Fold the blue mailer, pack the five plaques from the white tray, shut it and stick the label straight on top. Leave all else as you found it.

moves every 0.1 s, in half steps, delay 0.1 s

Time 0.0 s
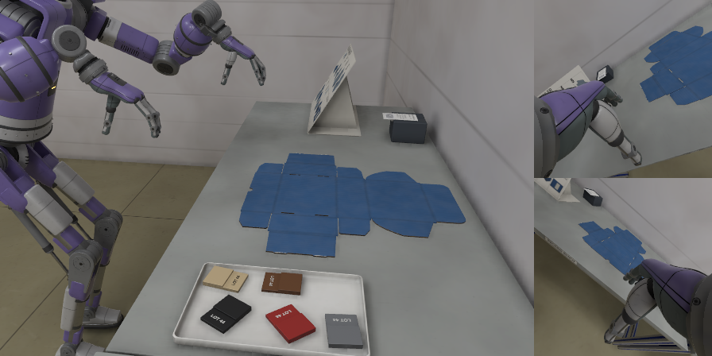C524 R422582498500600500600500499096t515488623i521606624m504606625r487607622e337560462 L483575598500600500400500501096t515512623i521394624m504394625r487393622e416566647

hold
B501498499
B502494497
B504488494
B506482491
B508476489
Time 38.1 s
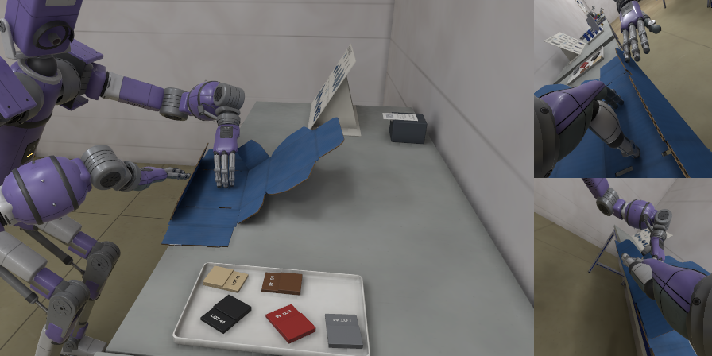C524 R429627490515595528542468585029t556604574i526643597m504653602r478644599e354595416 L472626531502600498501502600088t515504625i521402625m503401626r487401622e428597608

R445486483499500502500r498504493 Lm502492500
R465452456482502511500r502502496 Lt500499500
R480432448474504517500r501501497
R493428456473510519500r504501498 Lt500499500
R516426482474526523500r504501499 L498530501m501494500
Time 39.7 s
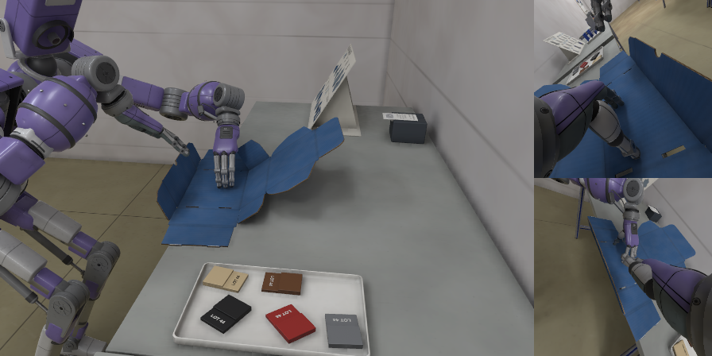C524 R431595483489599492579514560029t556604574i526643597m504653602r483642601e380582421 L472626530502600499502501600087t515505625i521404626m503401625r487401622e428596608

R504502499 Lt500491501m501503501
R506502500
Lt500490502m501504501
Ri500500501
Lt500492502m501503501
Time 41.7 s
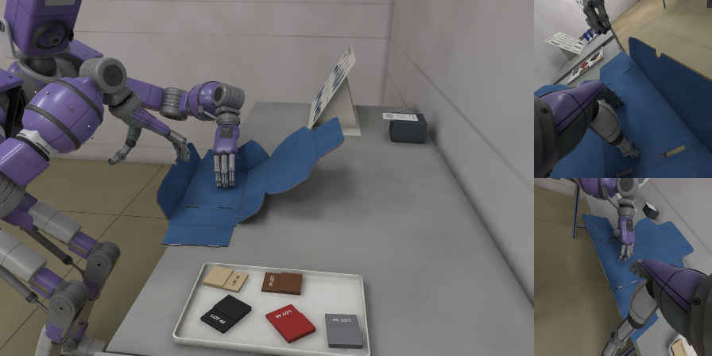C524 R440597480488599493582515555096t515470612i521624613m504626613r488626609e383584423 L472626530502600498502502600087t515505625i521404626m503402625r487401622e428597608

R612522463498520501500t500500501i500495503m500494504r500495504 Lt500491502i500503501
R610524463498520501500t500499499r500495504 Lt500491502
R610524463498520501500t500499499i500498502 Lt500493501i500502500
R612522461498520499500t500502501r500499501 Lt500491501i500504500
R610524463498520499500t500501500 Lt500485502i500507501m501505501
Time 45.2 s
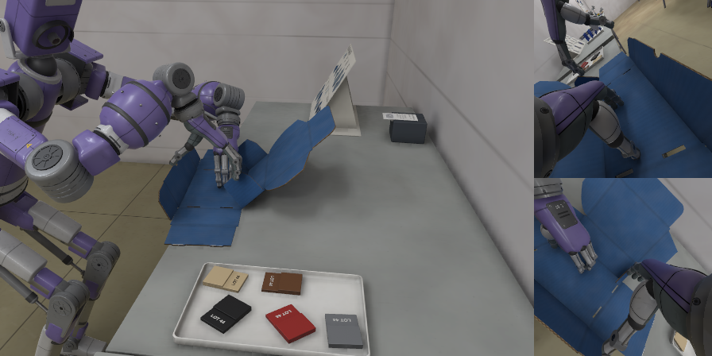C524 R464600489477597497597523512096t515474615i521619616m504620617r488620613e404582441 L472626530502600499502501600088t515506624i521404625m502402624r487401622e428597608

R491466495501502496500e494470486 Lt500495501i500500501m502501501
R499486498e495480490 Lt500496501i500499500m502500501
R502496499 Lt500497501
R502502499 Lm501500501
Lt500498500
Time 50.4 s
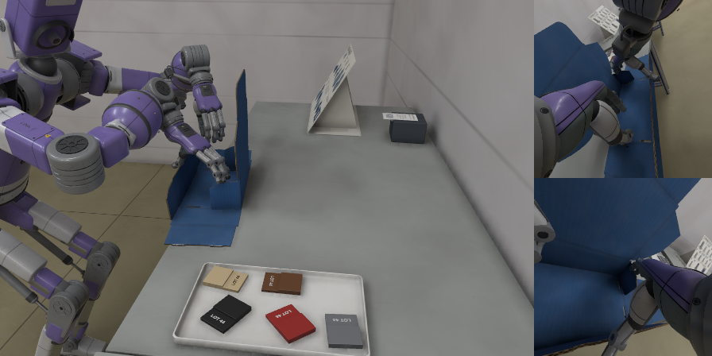C524 R460613502505600497583494444096t516464606i521630607m504630608r488631604e410583449 L457601547501600500451501587053t515485624i521418625m504417625r487415622e420586630

L463508547499462502500
Rt502501500 L474536536501472502500
L491566516502488501500
L508576502502508501500
Rt502502501 L523568494499526502500
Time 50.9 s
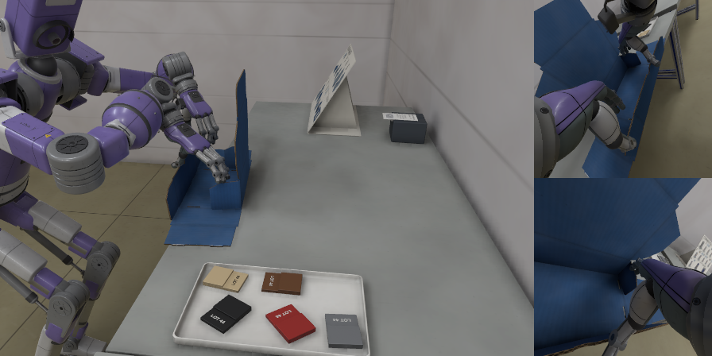C524 R460613502505600497583494444096t515463605i521630607m504630608r488631604e410583449 L452612555501600500436500577060t515491624i521416625m504416625r487415622e411590639

L538542485499544502500
L550514474500556500500
L552502461500542500500
L548500452
Rt500502501m501495502 L536500444501498498500t499498500
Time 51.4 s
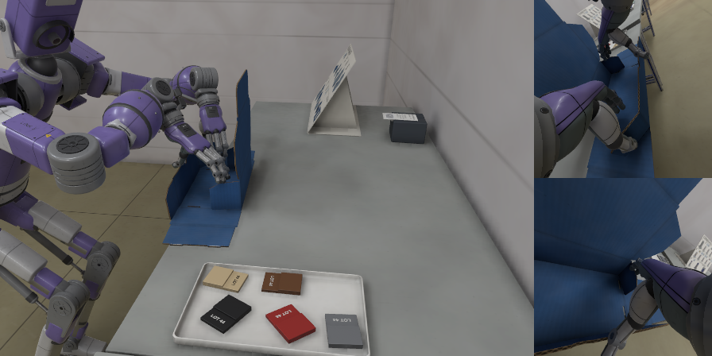C524 R460613502505600497583494444096t517464606i521630607m503631608r488631604e410583449 L464617547499600500466500594062t516493624i521416625m504416625r487415622e419593627

Rt499502502 L521502438501492498500t499497500e531498453
L503502436499490498500
Rm502495503 L484500436498490499500t500496500
L468500448500490500500t501496500
Rt499502501 L462500461500488500500
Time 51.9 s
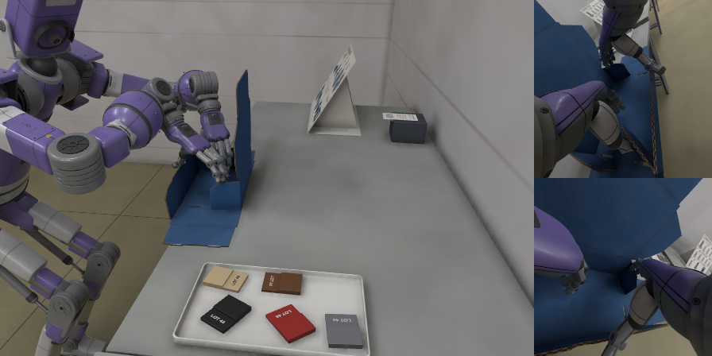C524 R460614502505600497582495444096t516464606i521630607m504631607r488631604e410583449 L462617530500600500457500590060t514490624i521416625m504416625r487415622e425594617

L474500477
R502510501501500502500m502494504 Lt502499500
Rt499502502 L500502500
L503502503
L524502524500506500500t502501500
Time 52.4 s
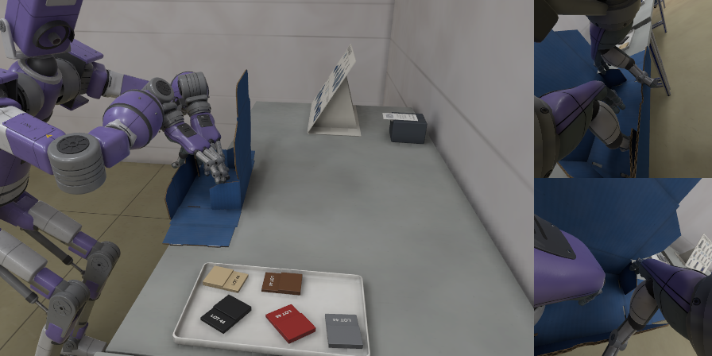C524 R460614502505600497582494443096t515464606i521630607m504631608r488631604e410583449 L460617528500600500456500590058t515489624i521416625m504416625r487415622e426595615

L547500552500512500500
L537486570500496500500
L511466572500476500500t499497500i500502500m500502500r500502500
Rm501493504 L494440555500482500500t499492500i500508500m500508500r500508500
L490416541t499488500i500512500m500512500r500512500
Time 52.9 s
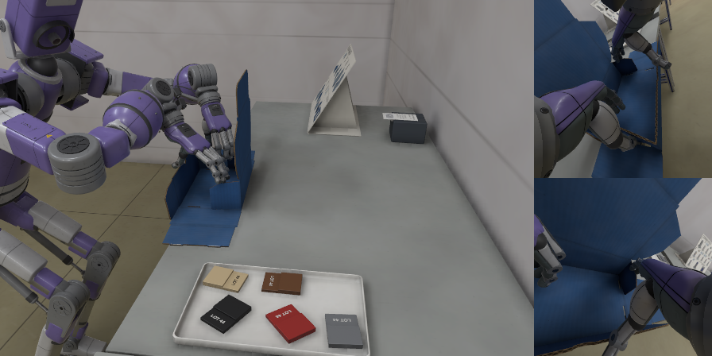C524 R460614502505600497582494443096t515464606i521630607m504631608r488631604e410583449 L465607545501600500450501586050t515485624i521420625m504421625r487419622e421590626

L505426552497490497500t500489500i500512500m500512500r500512500
L523446580492476493500t500490500i500511500m500510500r500511500e466470556
L533462598490468493500t500493499i500505499m500502499r500506500e453476565
L538466595490466493500t500502500i500501500m500501500r500502500e453480557
L544466582492462493500t500499500i500501500m500502500r500501500
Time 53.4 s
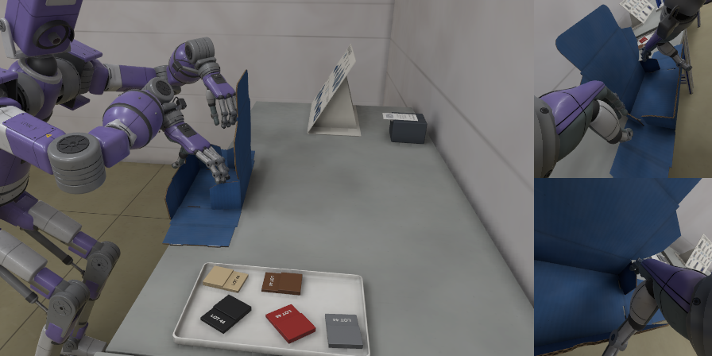C524 R460614502505600497582494443096t515464606i521630607m504631608r488631604e410583449 L472594567508599493430511570029t515475624i521432625m504430625r487431622e413583640

L551464564494458494500t501489497i500507498m500505499
L566464524497454495500t500500501i500501500m500501500
L571468486499452498500t500497500i500502500m500501500
L554478473500464500500t501490497i500506499m500503499
L528490484502482499500t500502500i500499500m500500501
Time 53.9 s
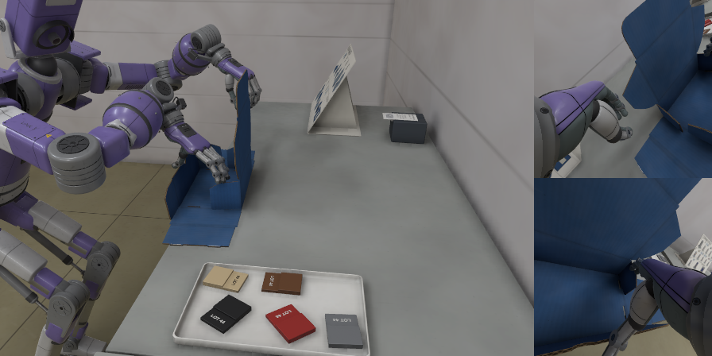C524 R460614502505600497582494443096t515464606i521630607m504630608r488631604e410583449 L487585570512599494409514540014t516465622i521438624m504435624r487432622e418579634

Li500497501m500499501
hold
L501502498500500500500
Rm501493504
L503500497t500499501i500502500m500502500r500503500
L510500476500504500500t500497499i500503499m500502499
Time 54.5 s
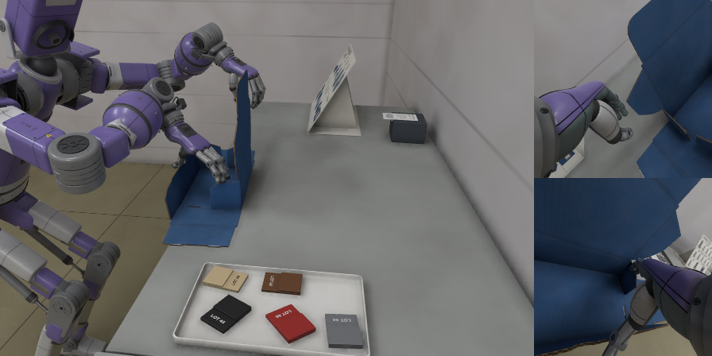C524 R460614502505600497582494443096t515464606i521630607m504630608r488631604e410583449 L488585570513599495409514539025t515473624i521434626m504433626r487433622e420579633

Rt500501501 L515502452498506501500t500499500i500502500m500502500r500502500
L510502440498506501500t500499500
L504502445i500501500m500502500r500503500
L501502463500502500500t500499500m500501500
L500500479500504500500t501489497i500507498m500504499r500505500
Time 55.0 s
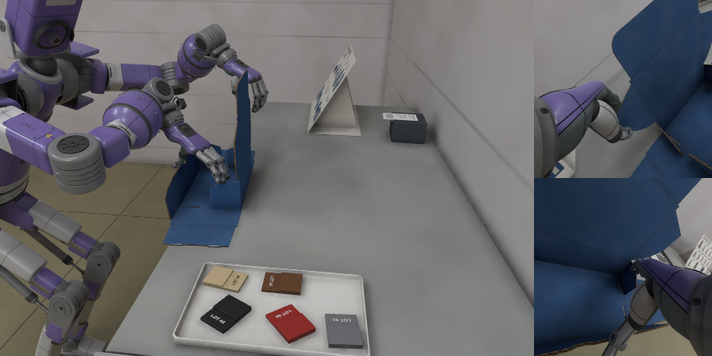C524 R460614502505600497582494443096t515464606i521630607m504630608r488631604e410583449 L489586557512599493411514542020t515471624i521436625m504436625r487437622e426579624

L500500492500506500500t500496500i500504500m500504500
L502500494500506500500t499497500m500504500
L506502495500514500500
L509500497501526498500t500493498i500504499m500502499
Rt499501500 L512502495500538500500t502482494i500511497m500505498
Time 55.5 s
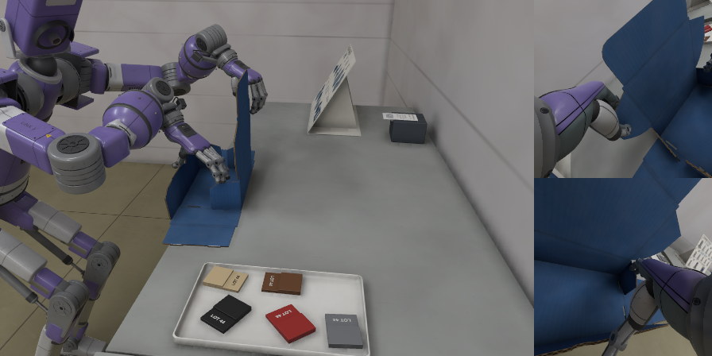C524 R460614502505600497582494443096t515464606i521630607m504630608r488631604e410583449 L490585555512599493415514551011t515466624i521440625m504441625r487440622e426579623

L514502494500546500500t501500500i500501500m500501500r500502500
L516502495500550500500t500497499i500503499m500501500r500505500
L516502495500550500500t500492497i500506497m500501499
L516502495500550500500t499491497i500505498m500501499
Rt500502502m501493505 L514502494500546500500t499493498i500504499m500501500r500502500
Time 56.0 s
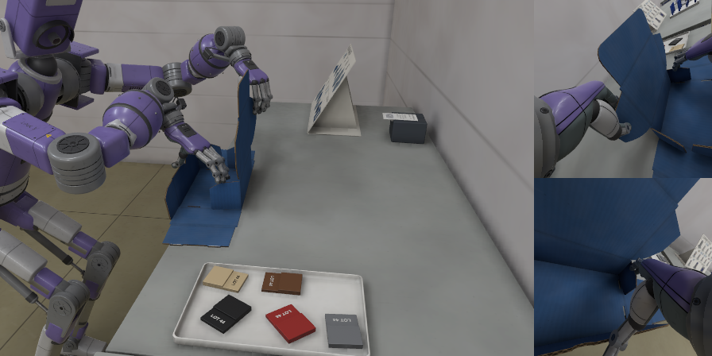C524 R460614502505600497582494443096t515463605i521630607m504630608r488631604e410583449 L494585554507599488445514582005t517463623i521443624m504444624r487445622e429579618

L505502497500512500500t500498500i500502500m500500501r500499500e504492495
L497502503500472500500t500502500i500499500m500498501r500498500
L491502510500452500500t500502500m500497500r500496500
L490502512500450500500t499499500i500501500m500499500r500499500
Rm501493504 L497502522500460500500t499500500i500501500
